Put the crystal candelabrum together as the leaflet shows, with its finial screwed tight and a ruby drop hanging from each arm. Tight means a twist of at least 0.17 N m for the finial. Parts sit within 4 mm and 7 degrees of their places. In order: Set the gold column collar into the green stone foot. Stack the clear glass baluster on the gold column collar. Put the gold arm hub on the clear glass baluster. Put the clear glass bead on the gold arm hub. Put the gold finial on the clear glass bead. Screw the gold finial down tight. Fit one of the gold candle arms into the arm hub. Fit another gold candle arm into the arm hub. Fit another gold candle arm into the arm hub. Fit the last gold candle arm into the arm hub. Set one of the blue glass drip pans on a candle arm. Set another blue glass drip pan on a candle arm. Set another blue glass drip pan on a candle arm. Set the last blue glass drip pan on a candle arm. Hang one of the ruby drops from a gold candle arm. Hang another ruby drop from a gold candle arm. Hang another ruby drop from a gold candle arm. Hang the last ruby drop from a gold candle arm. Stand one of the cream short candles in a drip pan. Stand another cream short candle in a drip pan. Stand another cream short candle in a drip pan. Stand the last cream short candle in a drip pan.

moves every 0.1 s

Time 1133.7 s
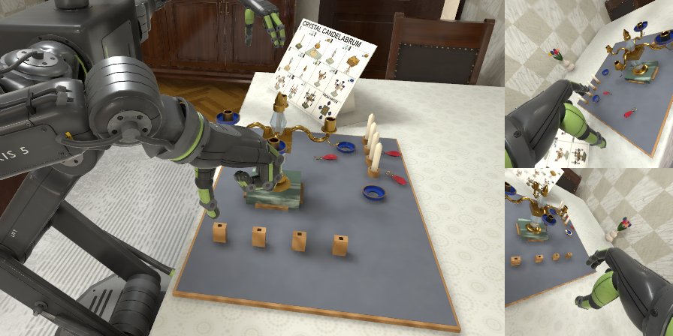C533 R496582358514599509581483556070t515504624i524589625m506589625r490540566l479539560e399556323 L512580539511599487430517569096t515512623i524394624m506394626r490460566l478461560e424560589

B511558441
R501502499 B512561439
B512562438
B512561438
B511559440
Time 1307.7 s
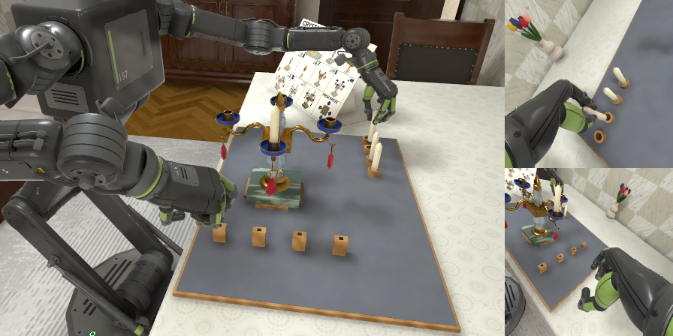C533 R481601367500596527595492530026t516518606i516575607m506543574r490540566l478539560e383561348 L589623504499600500428499569008t515468624i524447626m506442625r490458556l478458551e506584556

hold
hold
L499497500
L499491500
L499481501
L499473501e505483502
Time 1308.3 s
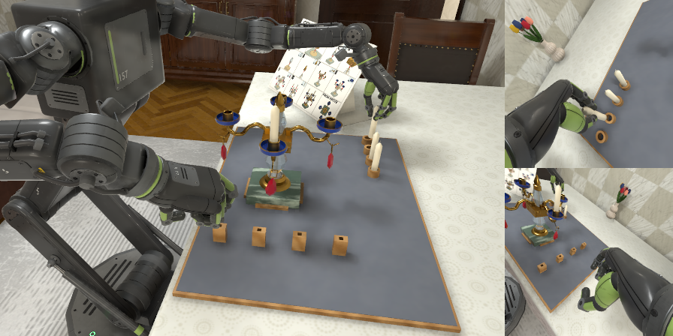C533 R481601367500596527595492530026t516518606i516575607m506543574r490540566l478539560e383561348 L589619504499600500428499569008t515468624i524447626m506442625r490458556l478458551e507582556

L499466499
L498462497
L494461492499502500500
L491465488500503501500
L488468483500504501500
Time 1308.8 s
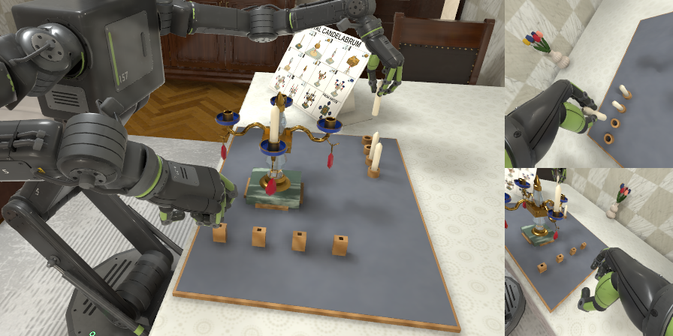C533 R481601367500596527595492530026t516518606i516575607m506543574r490540566l478539560e383562348 L587599501499600499429499571008t515468624i524447626m506442625r490458556l478458551e509574556

L487470478500505500500
L485472476500506500500
L484472475500506500500
L483473476500507500500
L482476475500507500500
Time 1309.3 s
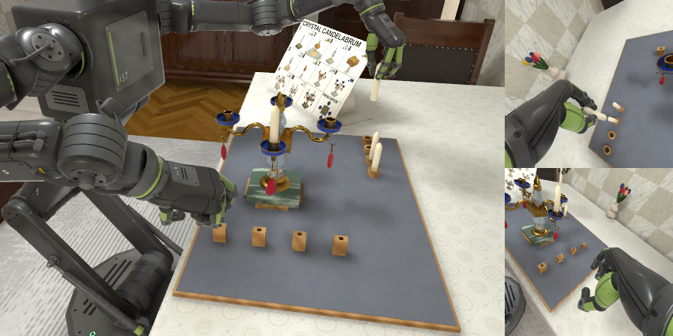C533 R481601367500596527595492530026t516518606i516575607m506543574r490540566l478539560e383562348 L580583488499600500437499578008t515468624i524447626m506442625r490458556l478458551e512567550

L479480475500506500500e503485490
L475484475499507500500
L473488475499507500500t500491498i498505498r500499499
L472491472500507501500
L472493472500507500500
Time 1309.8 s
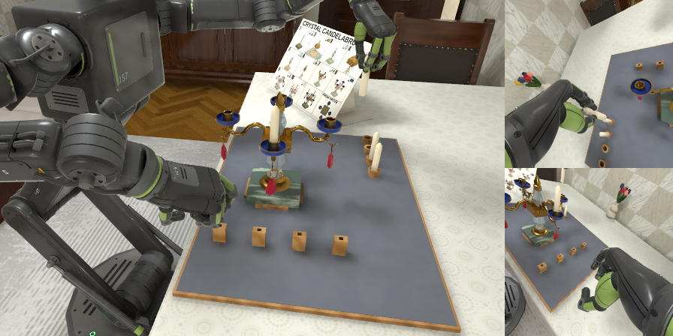C533 R481601367500596527595492530026t516518606i516575607m506543574r490540566l478539560e383562348 L567575473498600500448499585008t514468624i524448626m506442625r490457556l478458551e513564545

L472494472500507500500
L471495472500507500500
L472497472500507500500
L474501473499506501500
L476505475499505501500
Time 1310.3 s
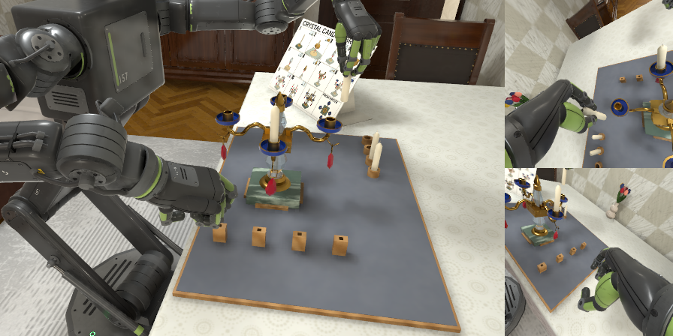C533 R481601367500596527595492530026t516518606i516575607m506543574r490540566l478539560e383562348 L552573457499600500459499591008t514468624i523448626m506442625r490457556l478458551e514564538

L481511480500504500500
L486514485500503500500
L492512492
L495509497
L497505499
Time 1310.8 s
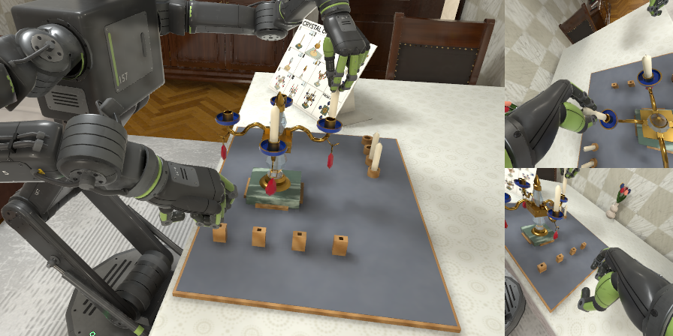C533 R481601367500596527595492530026t516518606i516575607m506543574r490540566l478539560e383562348 L546578449498600500463499593008t514468624i523448626m506442625r490457556l478458551e514567534

hold
hold
hold
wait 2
L500501503
hold
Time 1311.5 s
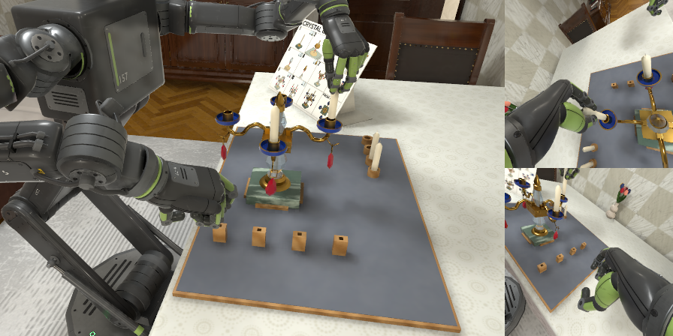C533 R481601367500596527595492530026t516518606i516575607m506543574r490540566l478539560e383562348 L545579449498600500463499593008t514468624i523448626m506442625r490457556l478458551e514567534

hold
hold
L498501502
L498502503
hold
L499502503
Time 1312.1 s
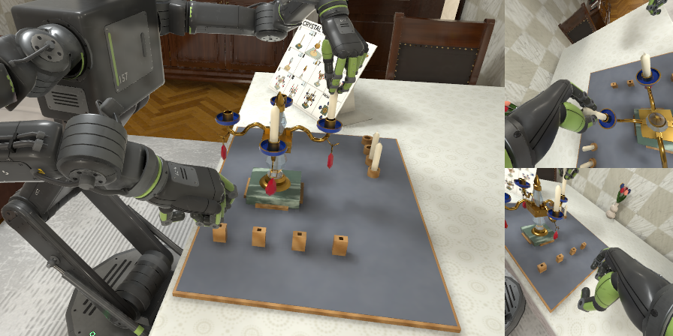C533 R481601367500596527595492530026t516518606i516575607m506543574r490540566l478539560e383562348 L545579450498600500463499593008t514468624i523448626m506442625r490457556l478458551e514568535

hold
Lt501490497i499504498
hold
hold
hold
L499501502
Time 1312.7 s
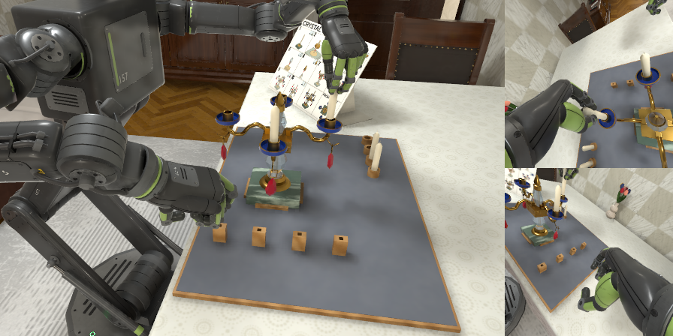C533 R481601367500596527595492530026t516518606i516575607m506543574r490540566l478539560e383562348 L545579450498600500463499593008t514468624i524447625m506442625r490457556l478458551e514568535

L499502502e500494501
L499504502
L499504502
L499506502
L499504501
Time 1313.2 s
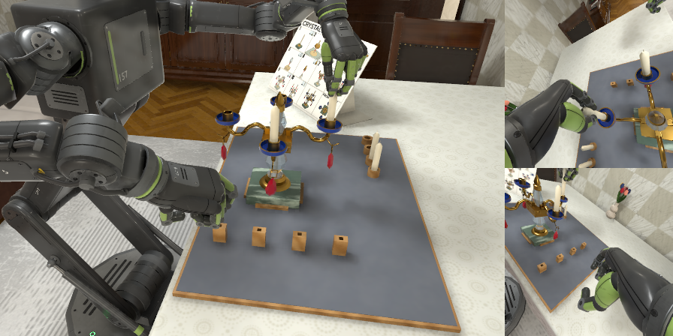C533 R481601367500596527595492530026t516518606i516575607m506543574r490540566l478539560e383561348 L545581450498600500463499593008t514468624i524447625m506442625r490457556l478458551e514568536

L499504501
L499504501
L499504501
L499503501m500506497
hold
